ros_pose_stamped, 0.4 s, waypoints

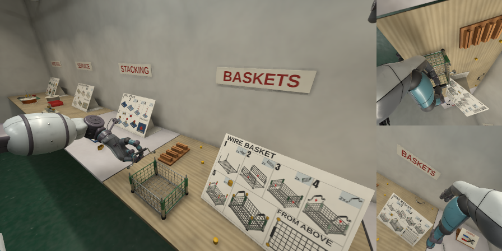R 600 -33 1483, 0 0 -100, 100 0 0, 119, tips 21 -13 152, 30 130 154, 6 130 155. L 540 547 1028, 33 -94 9, 4 11 99, 0, tips 24 -44 133, 28 -69 136, 9 -55 80. Base. Head 36 25. Camera 215 55 1409, 73 54 -41, 59 -81 0
right_pose: {position: {x: 0.5999, y: -0.0328, z: 1.4828}, orientation: {x: -0.707, y: -0.707, z: 0.001, w: 0.002}}
right_gripper: {position: 0.1190}
right_thumb: {thumb_x: 0.0213, thumb_y: -0.0135, thumb_z: 0.1519}
right_index: {index_x: 0.0300, index_y: 0.1296, index_z: 0.1536}
right_middle: {middle_x: 0.0057, middle_y: 0.1302, middle_z: 0.1545}
left_pose: {position: {x: 0.5396, y: 0.5468, z: 1.0278}, orientation: {x: 0.661, y: 0.135, z: 0.097, w: 0.732}}
left_gripper: {position: 0.0000}
left_thumb: {thumb_x: 0.0244, thumb_y: -0.0436, thumb_z: 0.1334}
left_index: {index_x: 0.0275, index_y: -0.0690, index_z: 0.1360}
left_middle: {middle_x: 0.0090, middle_y: -0.0551, middle_z: 0.0803}
base: {forward: 0.0000, left: 0.0000, turn_left: 0.000}
head: {pan: 0.633, tilt: 0.428}

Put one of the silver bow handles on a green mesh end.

right_pose: {position: {x: 0.6003, y: -0.0332, z: 1.4827}, orientation: {x: -0.707, y: -0.707, z: 0.001, w: 0.002}}
left_pose: {position: {x: 0.5383, y: 0.5450, z: 1.0063}, orientation: {x: 0.680, y: 0.136, z: 0.106, w: 0.712}}
left_thumb: {thumb_x: 0.0244, thumb_y: -0.0466, thumb_z: 0.1323}
left_index: {index_x: 0.0282, index_y: -0.0649, index_z: 0.1339}
left_middle: {middle_x: 0.0090, middle_y: -0.0549, middle_z: 0.0815}
